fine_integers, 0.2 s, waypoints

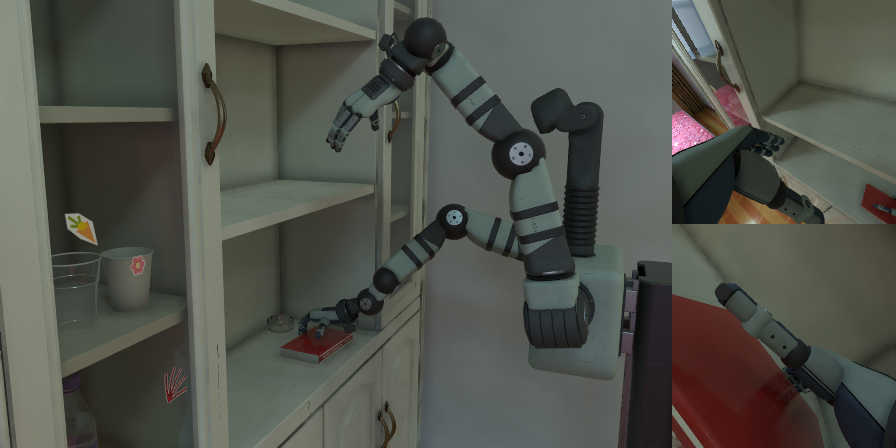R 697 -47 7, 43 3 -90, 90 6 43, 44, tips 103 4 28, 18 61 106, 3 60 105, -11 60 102. L 429 293 557, 40 -47 -79, -51 -83 23, 81, tips 13 10 103, 18 -89 104, 3 -89 105, -11 -90 102. Camera 2 1309 587, 41 -90 -18, -91 -41 0
69682,-4685,659,19188,20462,4609,4385,10317,382,2841,1767,6052,10569,335,6003,10540,-1058,6037,10191,42880,29300,55672,25830,-6201,7414,8060,1259,1026,10332,1776,-8897,10428,334,-8946,10526,-1057,-9014,10208

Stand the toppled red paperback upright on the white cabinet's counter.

66756,-4611,714,19193,20476,4594,4335,10349,312,2818,1767,5903,10469,333,5996,10540,-1005,6032,10242,42846,29318,55676,25833,-6205,7431,8060,1259,1026,10333,1776,-8897,10428,333,-8946,10527,-1057,-9015,10208
